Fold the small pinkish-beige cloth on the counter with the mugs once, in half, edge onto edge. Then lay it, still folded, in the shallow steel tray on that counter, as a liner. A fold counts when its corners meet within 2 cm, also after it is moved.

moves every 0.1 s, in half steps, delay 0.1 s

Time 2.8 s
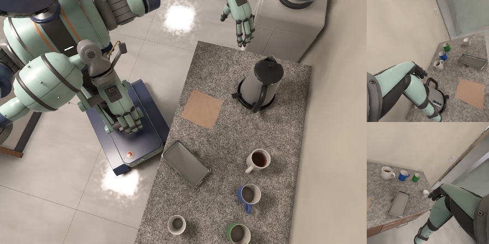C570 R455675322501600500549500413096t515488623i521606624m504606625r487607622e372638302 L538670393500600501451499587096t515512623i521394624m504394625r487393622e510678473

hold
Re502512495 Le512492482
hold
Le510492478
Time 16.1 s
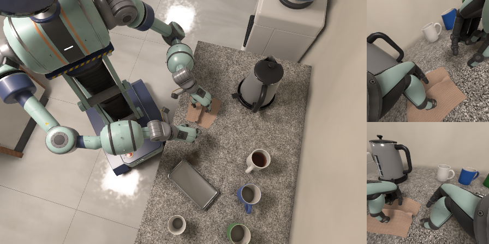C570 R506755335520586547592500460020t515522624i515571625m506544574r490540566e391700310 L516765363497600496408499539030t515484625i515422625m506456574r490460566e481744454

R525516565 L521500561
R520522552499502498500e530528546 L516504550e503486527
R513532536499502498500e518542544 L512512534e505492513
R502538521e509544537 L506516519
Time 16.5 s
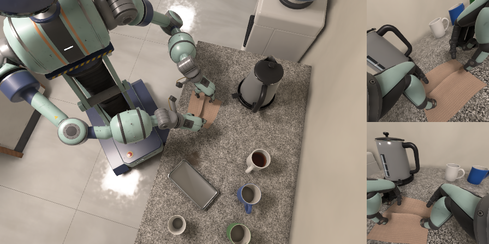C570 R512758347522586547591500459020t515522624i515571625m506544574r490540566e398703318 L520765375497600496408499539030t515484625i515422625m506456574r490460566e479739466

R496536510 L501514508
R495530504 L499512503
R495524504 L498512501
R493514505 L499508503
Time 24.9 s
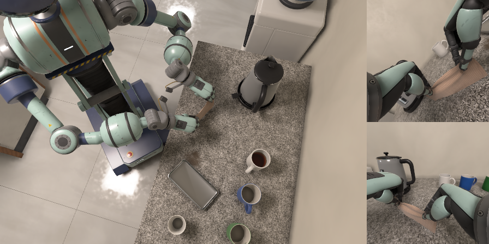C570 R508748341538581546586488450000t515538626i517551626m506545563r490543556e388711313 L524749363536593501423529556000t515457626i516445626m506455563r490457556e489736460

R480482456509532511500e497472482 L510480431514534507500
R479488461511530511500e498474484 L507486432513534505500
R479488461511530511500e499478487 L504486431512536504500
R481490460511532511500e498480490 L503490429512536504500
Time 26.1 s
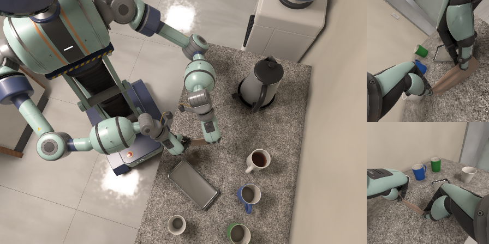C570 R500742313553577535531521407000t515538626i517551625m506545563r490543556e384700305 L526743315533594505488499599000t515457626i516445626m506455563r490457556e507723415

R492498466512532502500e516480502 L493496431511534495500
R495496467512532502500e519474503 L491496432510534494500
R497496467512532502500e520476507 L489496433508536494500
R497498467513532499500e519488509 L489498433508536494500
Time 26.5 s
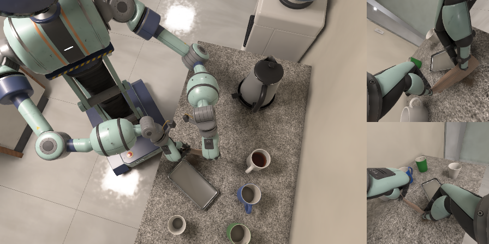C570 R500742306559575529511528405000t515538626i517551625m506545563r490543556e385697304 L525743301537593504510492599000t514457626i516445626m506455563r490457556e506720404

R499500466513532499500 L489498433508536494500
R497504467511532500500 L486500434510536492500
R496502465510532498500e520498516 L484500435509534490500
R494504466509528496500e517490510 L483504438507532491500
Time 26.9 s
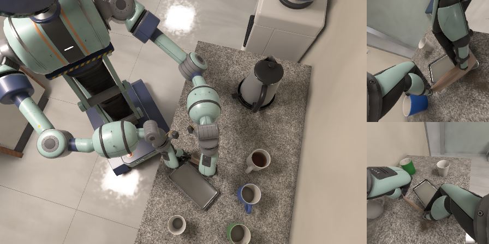C570 R500742297566573521489537408000t515538626i517551625m506545563r490543556e388695305 L524744286542591500536483592000t514457626i516445626m506455563r490457556e503714389

R494506466509524496500e515494511 L481506445506528493500
R490512472509518496500 L480510456506522493500
R488512477507514497500 L480510467504514494500
R490510487 L485508485500508496500
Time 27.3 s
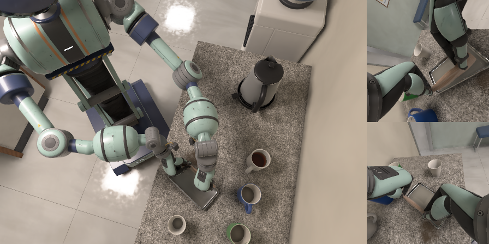C570 R499744290570569515475544414000t515538626i517551625m506545563r490543556e388693305 L520746274546589497551476583000t514457626i516445626m506455563r490457556e498708376

L492500497
hold
hold
hold
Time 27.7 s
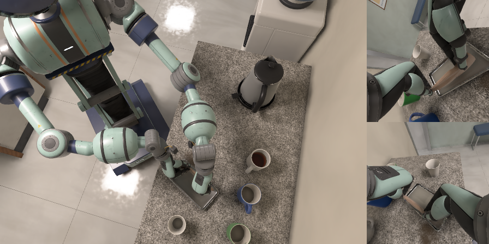C570 R499745288571569514474545415000t515538626i517551625m506545563r490543556e388694305 L519746272547588496552476582000t514457626i516445626m506455563r490457556e496707373

hold
hold
hold
hold
R495510504 L498510505
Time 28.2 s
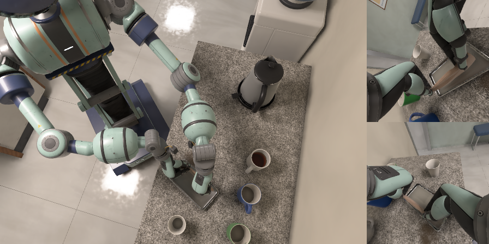C570 R499745288571569514474545414000t515538626i517551625m506545563r490543556e388694305 L519746272547588496552476582000t514457626i516445626m506455563r490457556e496707373

R495524504 L497524503
R490532498 L491532499
R485530491 L485530491
R478528483 L479528485
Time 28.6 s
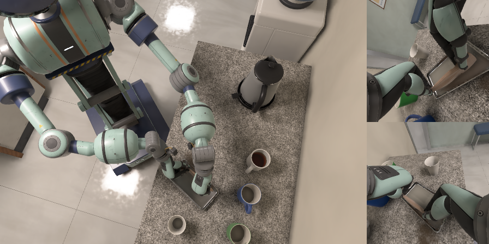C570 R498751287571569514474545414000t515538626i517551625m506545563r490543556e388696306 L519752272547588496552476582000t514457626i516445626m506455563r490457556e495709373

R474528480502500499500 L476526484
R473528483 L474526485
R475526482 L476524484
R478524483 L477522486
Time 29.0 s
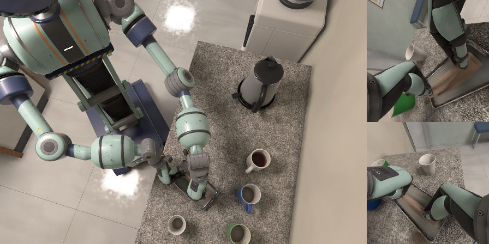C570 R493758282571569515474545415000t515538626i517551625m506545563r490543556e383700304 L514759266547588496552476582000t514457626i516445626m506455563r490457556e489710368

R479524485 L478520490
R480522489 L482518492
R484516492 L483514496
L490506502
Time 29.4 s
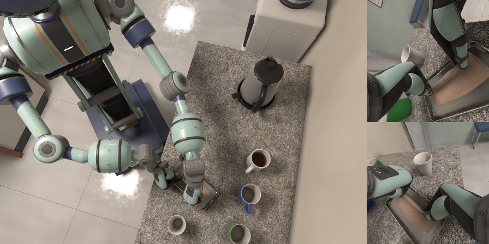C570 R490763279571569515474545415000t515538626i517551625m506545563r490543556e380703303 L510764263547588496552476582000t514457626i516445626m506455563r490457556e485709364

R494500502
hold
hold
R506488515 L506484519
R517476525 L516474528
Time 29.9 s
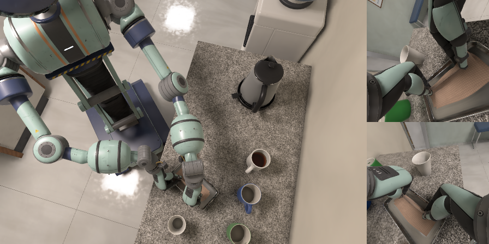C570 R490763278571569515474545415000t515538626i517551625m506545563r490543556e380703303 L510764263547588496552476582000t514457626i516445626m506455563r490457556e484709364

R525468533 L523468534
R525468535 L525470535
R525468533 L525468535
R524470531 L521468530
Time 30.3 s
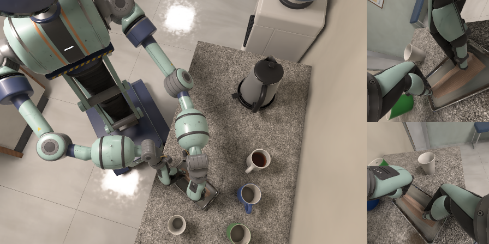C570 R495758284571569515474545415000t515538626i517551625m506545563r490543556e384700304 L515759268547588496552476582000t514457626i516445626m506455563r490457556e490711369

R517474525 L517474525
R510482520 L510482520
R498498505 L499498507
R486514493 L486512493
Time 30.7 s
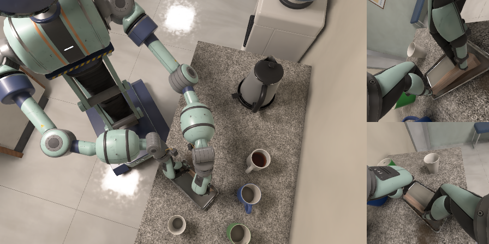C570 R499753288571569515474545415000t515538626i517551625m506545563r490543556e388698307 L519754272547588496552476582000t514457626i516445626m506455563r490457556e494710374

R476524484 L476522484
R475526482 L475524482
R475526482 L476524484
R478524483 L478522488
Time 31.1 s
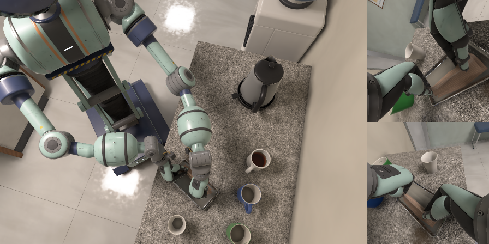C570 R496757285571569515474545415000t515538626i517551625m506545563r490543556e386700305 L516759269547588496552476582000t514457626i516445626m506455563r490457556e491711370

R479522487 L481520491
R483518490 L482516494
R488510496
L493500505
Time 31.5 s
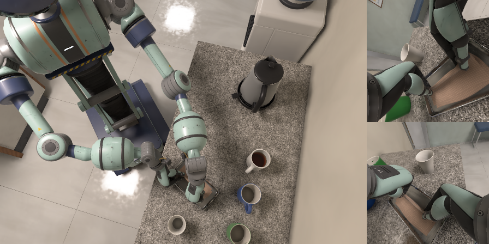C570 R493763281571569515474545415000t515538626i517551625m506545563r490543556e383702304 L512764265547588496552476582000t514457626i516445626m506455563r490457556e486711367

hold
hold
Ri502489496 L497494508500500500500t503476491i504523491
Rt500508497i501495498m500500503r500499502 Lt502485494i503515494m500500502r500500502
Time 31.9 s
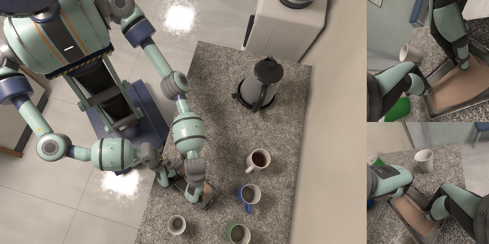C570 R492763281571569515474545415000t515538626i517551625m506545563r490543556e382703304 L512764265547588496552476582000t514457626i516445626m506455563r490457556e486711366

Rt500497498i499507500m500499506r500498506 Lt501503498i500500498m500503505r500502506
Rt500489499i498517501m500497509r500497507 Lt500514499i498489499m500501507r500501507
Rt500487499i498516499m500499508r500498507 Lt500517499i498487499m500500506
Ri499511500m500499504r500500505 Lt500515499i498487500m500500504r500501505
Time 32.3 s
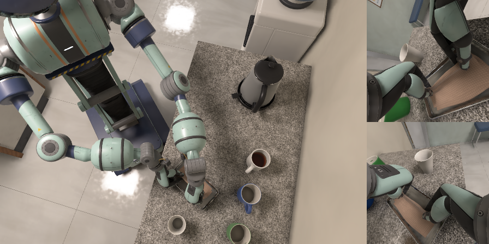C570 R492763281571569515474545415000t515536624i516557626m506543569r490540561e382703304 L512764265547588496552476582000t515461624i516443625m506457568r490459561e486710366

Rt500496500m500501502 Lt500506500i499495500m500500502
Rm500501501 Li500499500m500500502
Lm500500502
R497496503i500499500 L497494508m500500502
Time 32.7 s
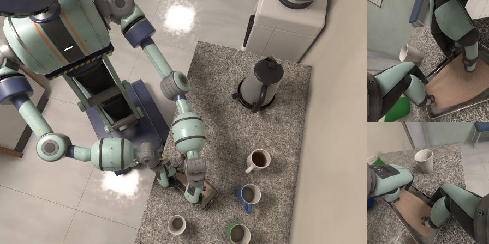C570 R492763281571569515474545415015t515526624i515568626m506544574r490540566e382703304 L512764265547588496552476582015t515474624i515432625m507457573r490460566e486710366

R497494503 Li500501500
R497494503 L497492508
R494492502 L494490507
R487488495 L487484499
R481480486 L479478491
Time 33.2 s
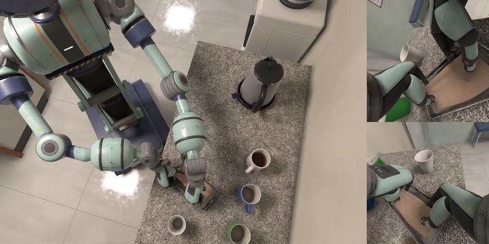C570 R492762281571569515474545415014t515526624i515567626m506544574r490540566e382702304 L512764265547588496552476582014t515474625i515432625m507457574r490460566e486710366

R478468483 L476466488
R480454489 L477452492
R481442501498500501500 L487438499498500501500
R481430517496500502500 L494430507497500503500
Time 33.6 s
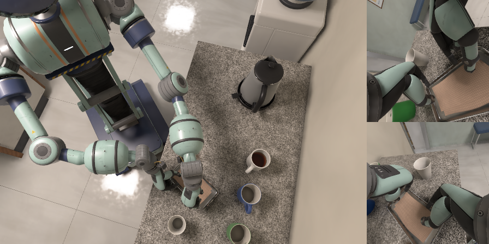C570 R489756277571569515474545415014t515526624i515567626m506544574r490540566e378699300 L508758261547588496553475581014t515474625i515433625m507457574r490460566e484707363

R477428527494500502500 L500424511495500504500
R473426535494500502500 L499426513493500505500
R469430539493500503500 L500426511493500503500
R469436539493500503500 L502434510493500503500
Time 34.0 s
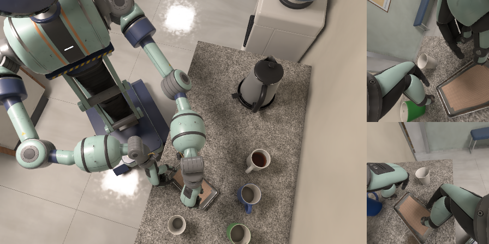C570 R484742282571570512473542413014t515526624i515567626m506544574r490540566e374692296 L508743261545589493553479582014t515474625i515433625m507457574r490460566e488704364

R480460526 L499458509
R494484511
hold
R499500503
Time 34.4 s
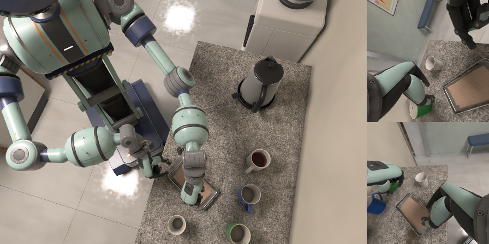C570 R480733287570571509472539412014t515526624i515567626m506544574r490540566e371687294 L509734262544589490553483583014t515474625i515433625m507457574r490460566e490702365

hold
hold
L496496506
hold
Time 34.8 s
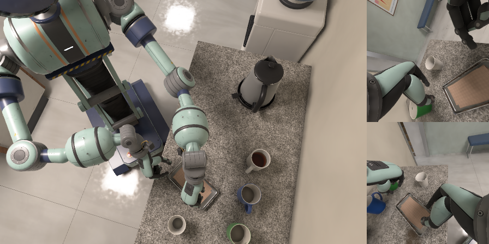C570 R480733286570571510473539412014t515526624i515567626m506544574r490540566e371687294 L509734262544589491553483583014t515474625i515433625m507457574r490460566e490702365

hold
hold
hold
hold
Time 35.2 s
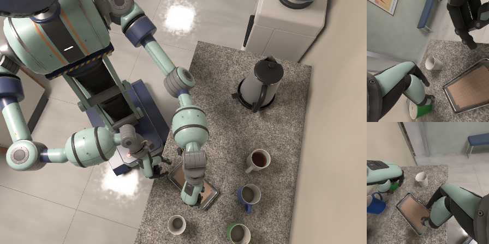C570 R480733286570571510473539412014t515526624i515567626m506544574r490540566e371687294 L509734262544589491553483583014t515474625i515433625m507457574r490460566e490702365

hold
hold
hold
hold
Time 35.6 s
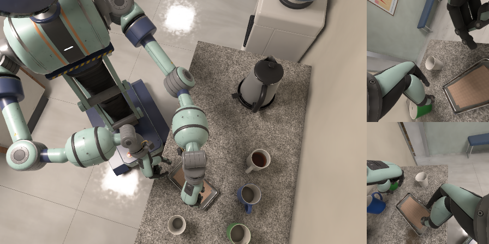C570 R480733286570571510473539412014t515526624i515567626m506544574r490540566e371687294 L509734262544589491553483583014t515474625i515433625m507457574r490460566e490702365

done
